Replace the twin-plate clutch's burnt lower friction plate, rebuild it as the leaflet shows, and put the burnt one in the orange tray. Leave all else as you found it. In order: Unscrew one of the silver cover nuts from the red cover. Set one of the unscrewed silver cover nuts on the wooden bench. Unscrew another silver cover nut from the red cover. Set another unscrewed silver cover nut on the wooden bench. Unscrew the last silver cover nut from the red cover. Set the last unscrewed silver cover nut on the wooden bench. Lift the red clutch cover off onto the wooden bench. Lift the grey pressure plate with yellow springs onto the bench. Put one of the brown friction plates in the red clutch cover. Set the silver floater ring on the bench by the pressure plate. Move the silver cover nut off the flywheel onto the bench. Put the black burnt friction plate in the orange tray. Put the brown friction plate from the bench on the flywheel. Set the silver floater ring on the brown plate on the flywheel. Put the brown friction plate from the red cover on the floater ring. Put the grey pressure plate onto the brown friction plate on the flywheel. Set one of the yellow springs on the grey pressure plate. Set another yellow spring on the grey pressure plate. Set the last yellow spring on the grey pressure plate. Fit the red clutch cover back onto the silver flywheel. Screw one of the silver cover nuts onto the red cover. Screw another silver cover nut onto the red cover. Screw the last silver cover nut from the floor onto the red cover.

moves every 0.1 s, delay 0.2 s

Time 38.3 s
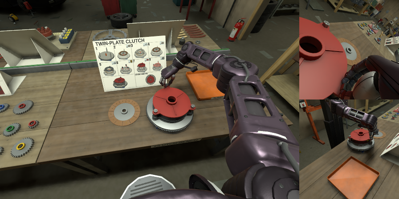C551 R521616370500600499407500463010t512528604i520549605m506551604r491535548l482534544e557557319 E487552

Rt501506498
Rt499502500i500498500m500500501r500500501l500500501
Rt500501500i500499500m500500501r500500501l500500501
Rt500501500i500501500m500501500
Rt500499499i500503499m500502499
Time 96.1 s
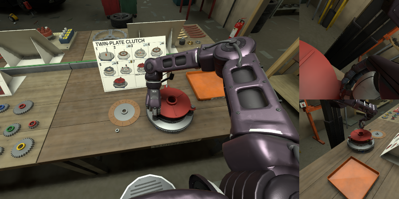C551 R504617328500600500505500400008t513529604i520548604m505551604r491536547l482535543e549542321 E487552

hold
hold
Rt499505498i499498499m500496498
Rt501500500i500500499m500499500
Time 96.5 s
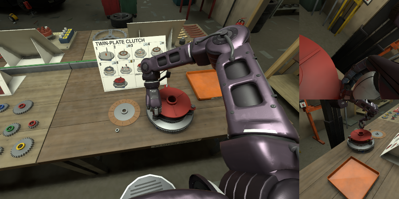C551 R504617328501600500514500401008t512529604i520548605m505551604r491536547l482535543e545538322 E487552

Rt501498500i500502500m500502500
Rt500496500i500504500m500504500
Rt500492500i500510500m500508500r500500501l500500501
Rt499491500i500511500r500498503
Rt500494501i500508501r500498506l500498504
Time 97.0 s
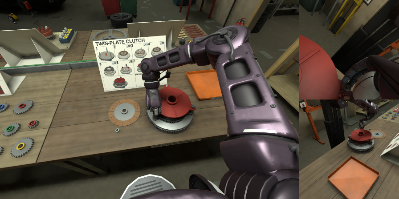C551 R504617328501600500514500401014t513526604i520552605m505554605r491536547l482535543e545538322 E487552

Ri500502501r500499503l500499503
Rt500499500r500499505l500499504
Rl500499503
hold
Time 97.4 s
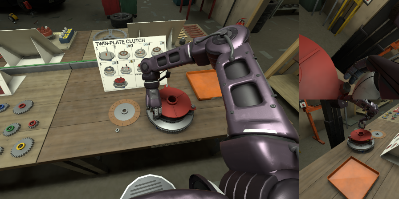C551 R504617328501600500514500401029t513519605i520561605m506560605r491535552l482534547e545538322 E487552

Rl500500502
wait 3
R499500498
hold
hold
R499499498
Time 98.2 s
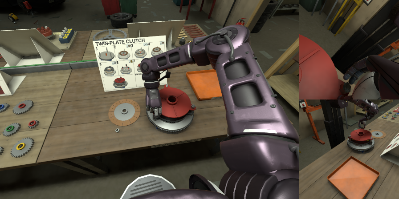C551 R504617328501600500514500401029t513519604i520560606m506560605r491534555l482533550e545538322 E487552

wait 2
R499500499500518500500
R499500499500537500500
R500499499500547500500e540508492
R500499499500548500500e546515488
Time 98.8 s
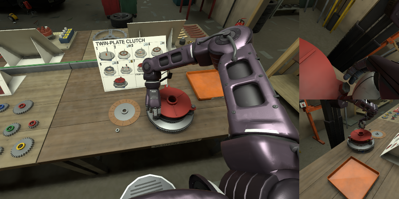C551 R504617328501600500490500401029t513519604i520560606m505560605r491534555l482533550e551539321 E487552

R500500499500549500500e549520484
R499499499500549501500e546513481
R499499499501548501500
R499499499501548500500
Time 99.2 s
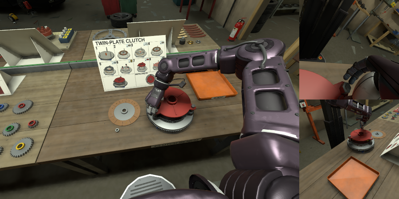C551 R504616328501600499429500430029t512519604i520560606m505560605r491534555l482533550e568544315 E487552

R499500499500548500500e528495482
R499500499500547500500e522492485
R499499499500541501500e512487490
R498499498500535501500e507490493
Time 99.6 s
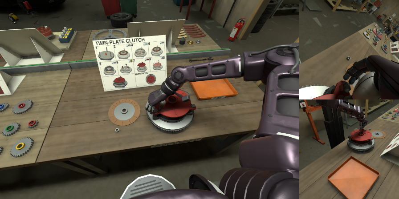C551 R504616328501600499402501482029t512519604i520560606m505560605r491534555l482533550e577542309 E487552

R498500497500531500500e511506492
R498500497500534500500e516528490
R500500500500540500500
R500499501501545500500
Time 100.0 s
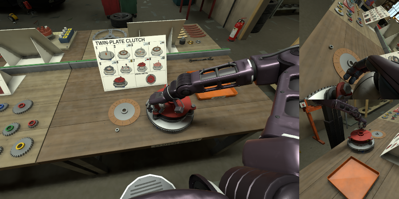C551 R504616327501600498407501537029t512519604i520560606m505560605r491534555l482533550e584544305 E487552

R498499501501547500500
R497499501501548500500e481514515
R498500500501549500500e469506522
R498500499500546500500e458486528
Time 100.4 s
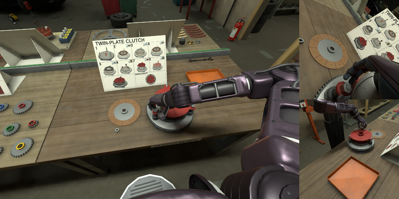C551 R503616327500600499441501581029t512519604i520560606m505560605r491534555l482533550e583552305 E487552

R497501498500540500500e443456530
R499500499500536498500e434439526
R502499501501524497500m500500501e451454514
R502499501501510498500e479480504
